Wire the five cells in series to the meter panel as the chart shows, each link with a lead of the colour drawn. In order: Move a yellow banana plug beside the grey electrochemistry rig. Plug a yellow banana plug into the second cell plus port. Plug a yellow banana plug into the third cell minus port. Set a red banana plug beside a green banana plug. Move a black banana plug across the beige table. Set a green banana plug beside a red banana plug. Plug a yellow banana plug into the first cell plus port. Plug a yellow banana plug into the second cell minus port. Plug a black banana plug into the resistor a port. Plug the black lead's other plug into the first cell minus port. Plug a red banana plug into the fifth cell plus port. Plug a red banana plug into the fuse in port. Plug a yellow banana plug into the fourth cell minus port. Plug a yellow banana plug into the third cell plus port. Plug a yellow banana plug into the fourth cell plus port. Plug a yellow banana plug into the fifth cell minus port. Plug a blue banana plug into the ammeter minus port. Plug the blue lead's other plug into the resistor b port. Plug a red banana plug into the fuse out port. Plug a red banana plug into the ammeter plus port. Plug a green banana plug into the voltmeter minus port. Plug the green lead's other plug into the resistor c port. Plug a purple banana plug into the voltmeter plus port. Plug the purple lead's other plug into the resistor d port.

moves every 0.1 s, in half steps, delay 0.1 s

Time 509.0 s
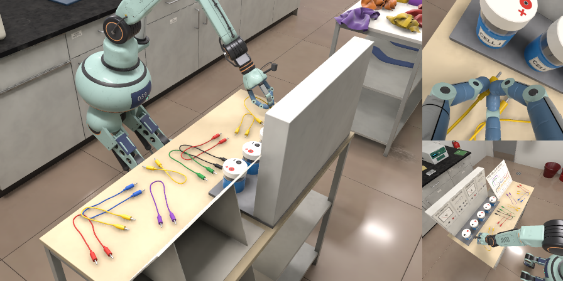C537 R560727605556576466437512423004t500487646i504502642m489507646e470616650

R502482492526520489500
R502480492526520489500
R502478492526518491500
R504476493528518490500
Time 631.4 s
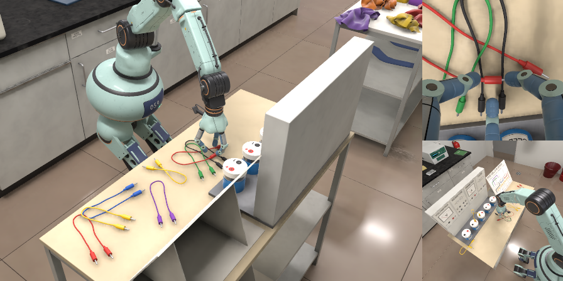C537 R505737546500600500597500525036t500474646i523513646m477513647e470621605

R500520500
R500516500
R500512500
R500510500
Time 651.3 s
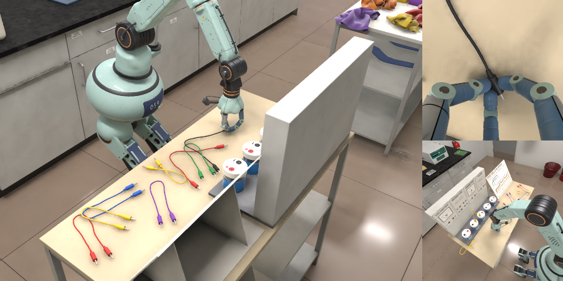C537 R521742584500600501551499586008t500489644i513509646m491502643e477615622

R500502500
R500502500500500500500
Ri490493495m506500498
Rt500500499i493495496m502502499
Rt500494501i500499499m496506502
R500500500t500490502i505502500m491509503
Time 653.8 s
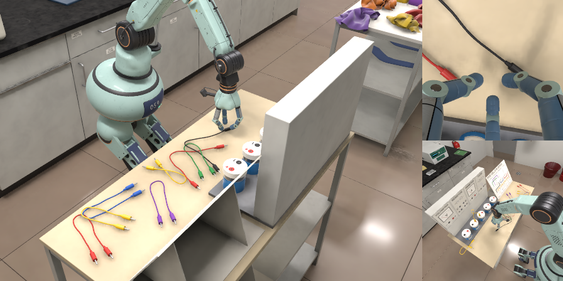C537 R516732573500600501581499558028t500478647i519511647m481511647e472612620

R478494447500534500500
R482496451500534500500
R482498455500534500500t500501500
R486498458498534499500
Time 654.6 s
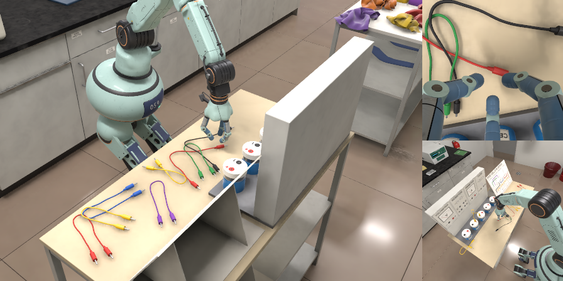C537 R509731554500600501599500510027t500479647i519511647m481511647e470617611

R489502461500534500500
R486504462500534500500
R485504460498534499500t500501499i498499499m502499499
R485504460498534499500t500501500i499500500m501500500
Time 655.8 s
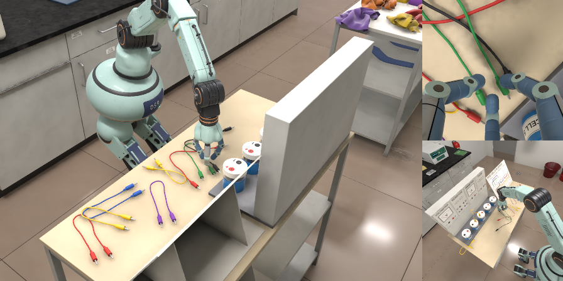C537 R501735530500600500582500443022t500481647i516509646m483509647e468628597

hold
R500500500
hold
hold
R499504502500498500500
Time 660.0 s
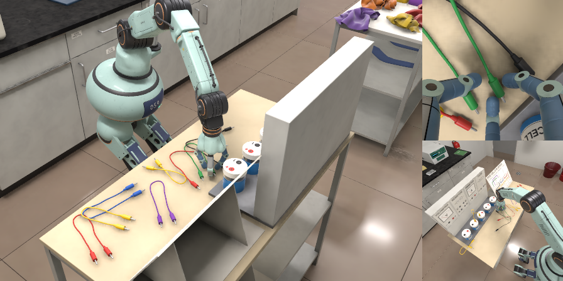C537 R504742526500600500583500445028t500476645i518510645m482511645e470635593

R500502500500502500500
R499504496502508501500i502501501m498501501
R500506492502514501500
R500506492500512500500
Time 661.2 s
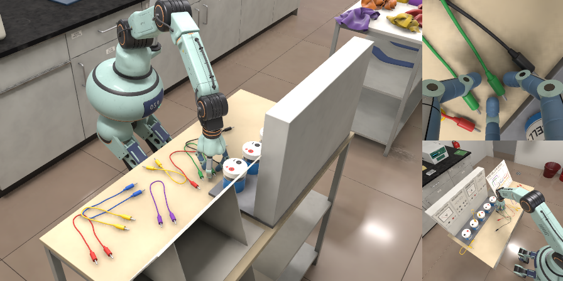C537 R504742525500600500579500439032t500475646i521511646m479512646e470636592

Rt500504500m504498500
Rt500504500i496498500m504498500
hold
Rt500504500i497498500m503498500
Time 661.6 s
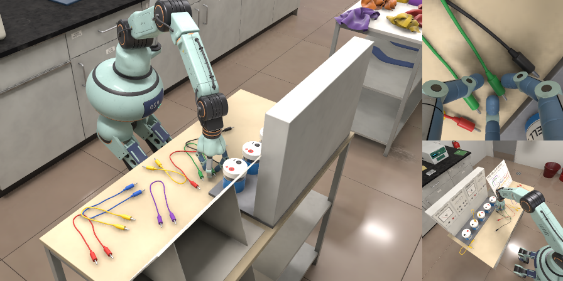C537 R504742524500600500579500439023t500480646i517510646m483510646e470636592

Rt500504501i497498501m503498501
Ri497498501m503498501
Rt500504500i501500500m504498500
Rt500502499i497498499m503498499
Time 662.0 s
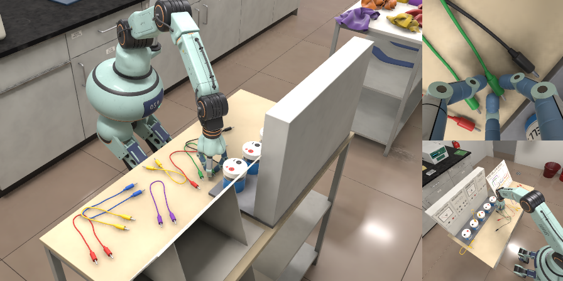C537 R504742525500600500579500439018t500483647i515509647m485509647e470636592

Rt500505497i493496496m507496496
Rt500507496i488493494m510495494
Rt500507496i488494494
Rm508498496
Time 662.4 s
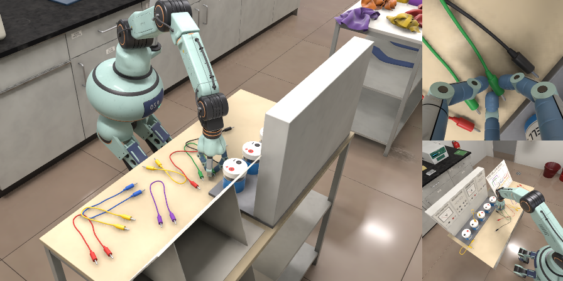C537 R504742525500600500579500439012t500486645i515508646m489505645e470636592

R500496500i489494495m506500498
R502484501500498500500t500505498m506501498
R506470506500492500500i488491494
R510464514500484500500i488491493m505502498
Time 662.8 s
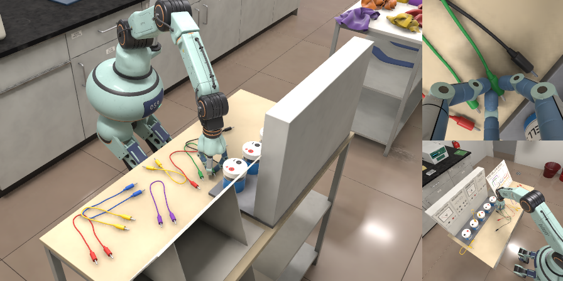C537 R504740525500600500580500440009t500489644i514509646m490504644e470635593

R523468528500476500500m506503499
R536472540500468500500i489492494
R540482546501466502500m506504499
R536492546502466501500i489494495m506498497
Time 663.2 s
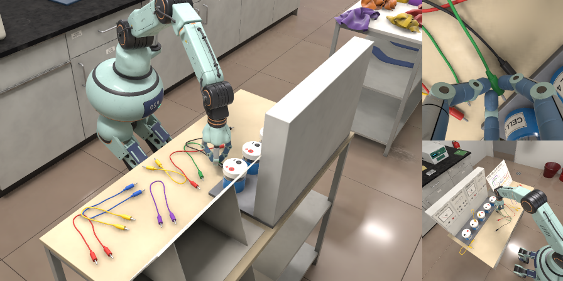C537 R510733531500600500590500456009t500489644i514508646m491504644e472630599

R530498545500466500500
R528498546500466500500
R528498546500464500500
R526496544500464500500t500504498m506500497
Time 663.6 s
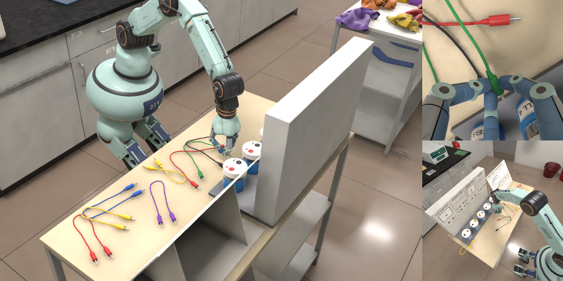C537 R517733541500600500598500481009t500489644i514508646m490503644e475626604

R527496542502466501500i490493494
R525498541502466501500
R521502540501466498500
R517504541501466498500
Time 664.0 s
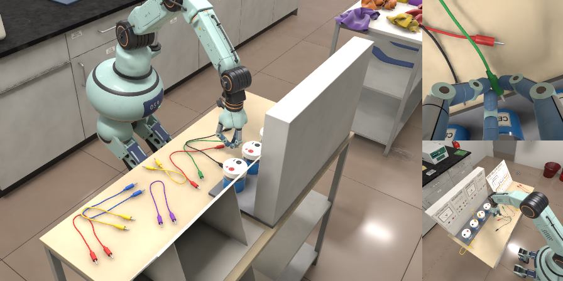C537 R522732550500600500600500507009t500489644i514508646m491502644e477623609

R511504539500466500500
R509504540500466500500m506501498
R505508539500466500500
R503512539500466500500
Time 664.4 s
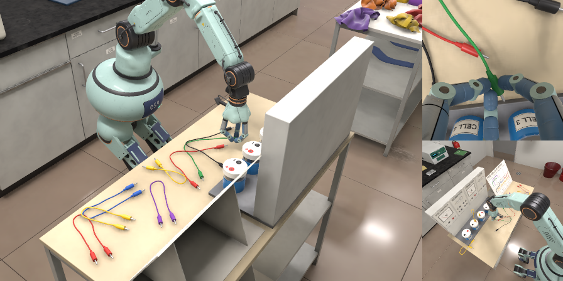C537 R525733559500600500595500532009t500489644i514508646m491502644e478621613

R500514535502464501500
R498516533502466501500
R500520529500468500500
R501522525500472500500
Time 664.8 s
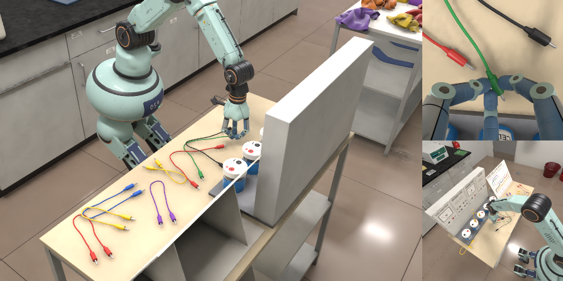C537 R525737566500600500583500555008t500489644i514508646m491502644e478619615

R499524516500482500500
R499524510500492500500
R498514506
hold
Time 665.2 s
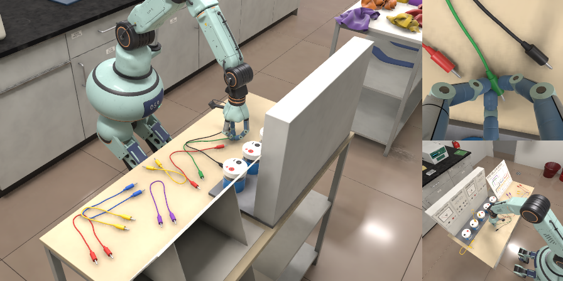C537 R525742570500600500576500565008t500489644i514508646m491502644e480621615

R502500501
hold
hold
hold
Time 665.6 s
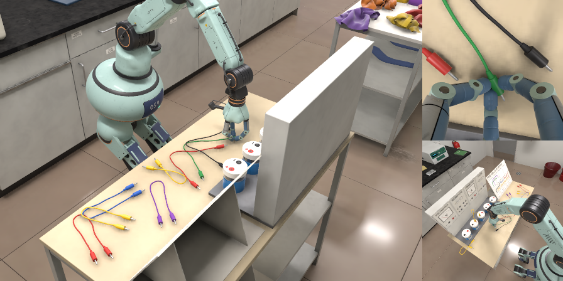C537 R525742570500600500576500565008t500489644i514508646m491502644e480621615

Rt500502499i495496497m503501499
Rt500501500i499500500m501500500
Rt500498500i502501500m498501500
Rt500496500i503502500m496502500
Rt500493501i504502500m493505501
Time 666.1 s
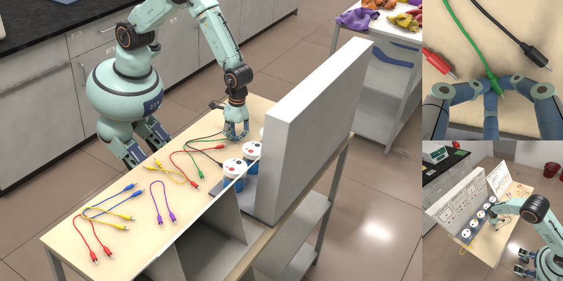C537 R525742570500600500576500565011t500488644i516509647m490503644e480621615

Rt500491502i504502500m493506502
Ri502501500m494506502
Rm496504502
hold
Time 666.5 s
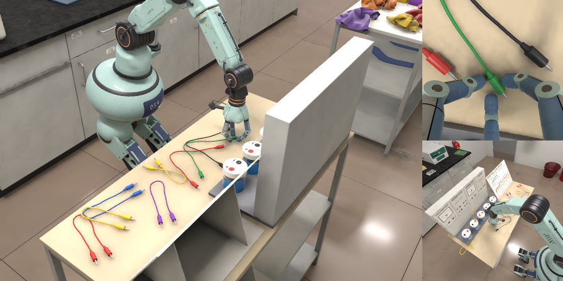C537 R525742570500600500576500565025t500479646i519511647m483509645e480621615

Rm499502501
hold
hold
R500486500498504499500
R500472500499510498500t500499500m499500500
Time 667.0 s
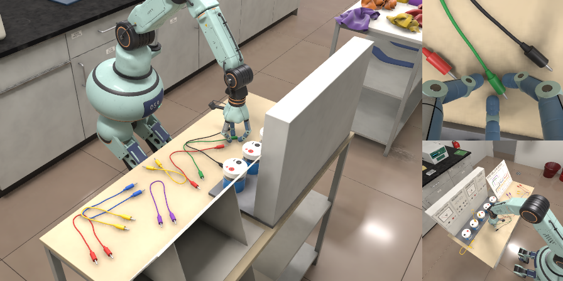C537 R525741570500600500577500564027t500479646i519511647m482511646e479620616

R501462502497518497500
R503458505497526497500
R509468511500532500500
R517478520502534501500i501500500m499501500
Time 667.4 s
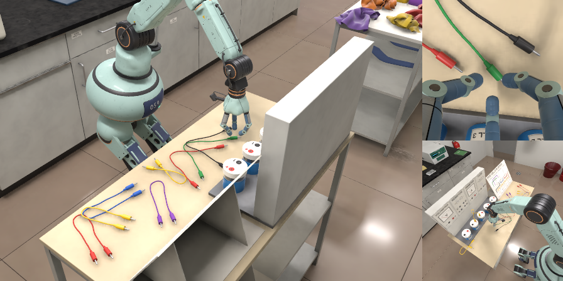C537 R526733571502600498587499549028t500478646i519511647m481511646e476615619

R525484527502534501500
R530484532502534501500
R534486540502534501500
R540488548502532501500
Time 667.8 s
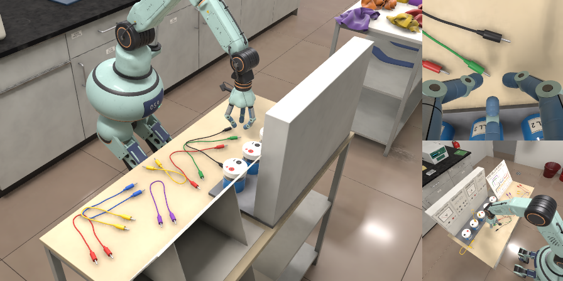C537 R532730578501600499597500525030t500478646i520511647m480512647e478615623

R545492551502530501500
R549494552502530501500t500499500
R549494552502532501500
R543494553502532501500
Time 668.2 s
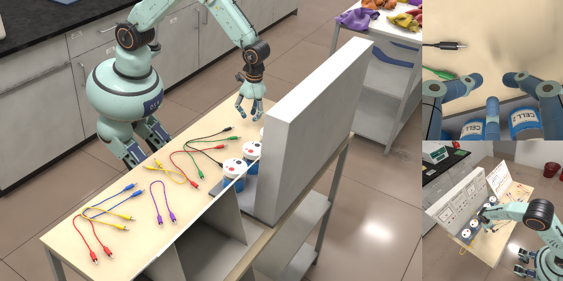C537 R542728589500600500600500501030t500477646i520511647m480512647e482615627

R541494550502532501500
R542496546502532501500i501501500
R541498544502534501500
R540500539502534501500
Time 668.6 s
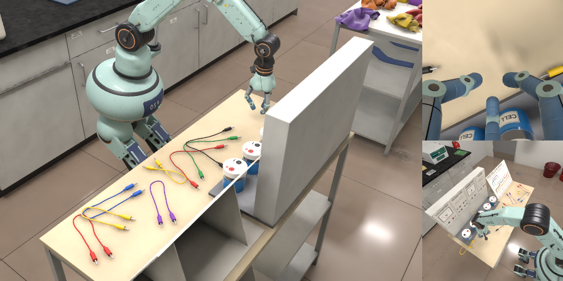C537 R552727600499600501597501477031t500477646i520512647m480512647e486617631

R541502538502536501500
R543504538500536500500t500499500m499500500
R545502537500536500500
R543502536500534500500
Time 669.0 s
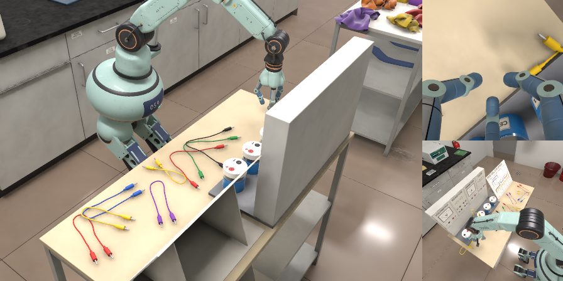C537 R561727608498600501587502451032t500476646i521512647m479512647e491621634

R544502534500534500500
R541502531498534499500m500501500
R539504531498536499500
R537510528498534499500
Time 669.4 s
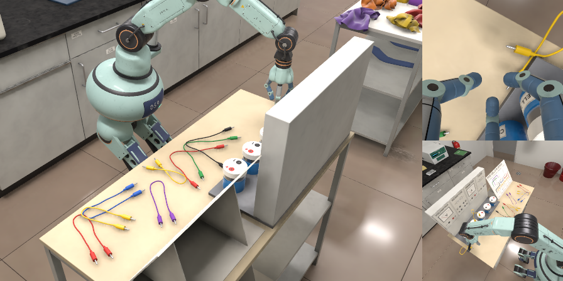C537 R570728615498600501572502430032t500476646i521512647m479512647e497626637

R544518522499532498500
R549526519499528498500t500499500i501500500m499500500
R541524517501518498500
R530520511501510498500
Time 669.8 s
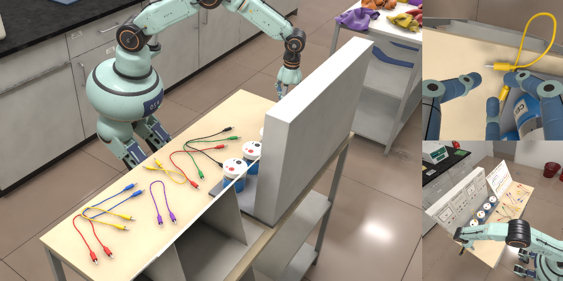C537 R579732619499600500556501417033t500475646i521512647m479512647e503634638

R515510505
hold
R500500500
hold
R500502500t500503500i497499500m503499500
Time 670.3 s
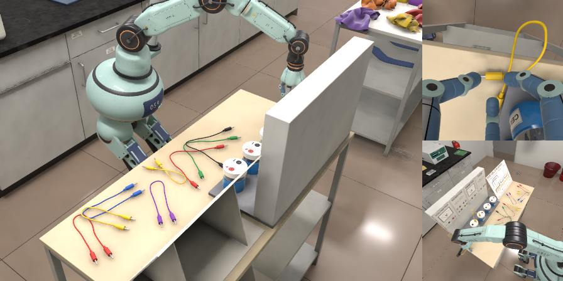C537 R581734620500600500555500416034t500475646i522512647m478512647e504636638

R499512502499502498500t500503499i495497498m504497498
R501524502t500503500i498499500m502499500
R501526502t500502500i496498499m503498499
R502524499t500498501i501501501m499501501
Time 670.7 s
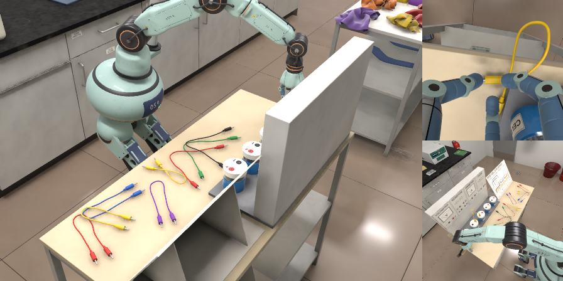C537 R581738620501600500554499416027t500478646i518511646m481511646e505637638

R501522498t500502500i496498499m504498499
R500518500t500500501i501501501m499501501
R499512502t500501500
R500508500m498501501
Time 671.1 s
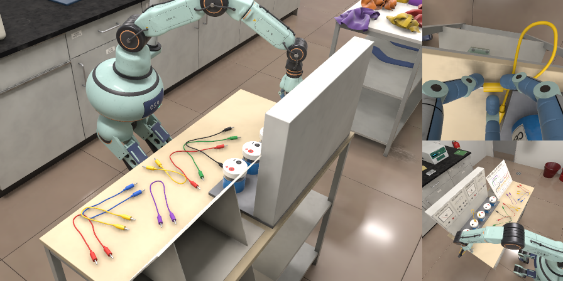C537 R582741620501600500554499416026t500478647i518510647m482511646e506639638

R498508499
R498506499i501500500
R498506499
R500508500
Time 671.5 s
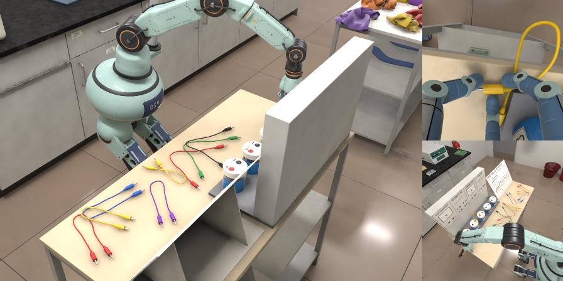C537 R581742620501600500554499416027t500479646i519511647m482511646e506639638

Rt500499500
hold
R498510499
Rt500499501i501501500
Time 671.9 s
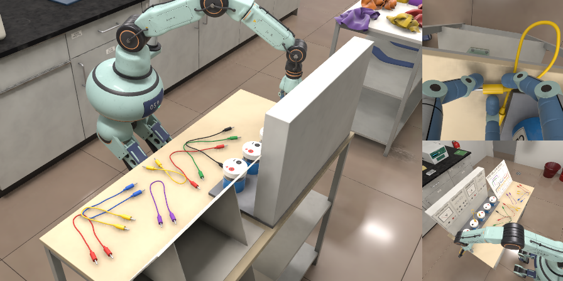C537 R581742620501600500554499416027t500478646i519510646m482511646e506639638

hold
Ri501501500m499501501
Rm499500500
Rt500503499i495497498m504497498
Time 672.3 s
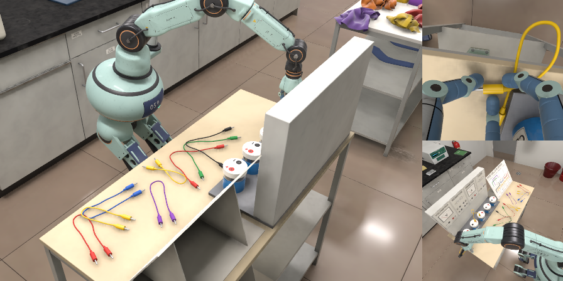C537 R581742620501600500554499416027t500479646i519511646m482511646e506639638

Rt500507497i490494496m509494496
R500508500t500509496i487493494m512493494
Ri491495496m509495496
R500506500m509496497
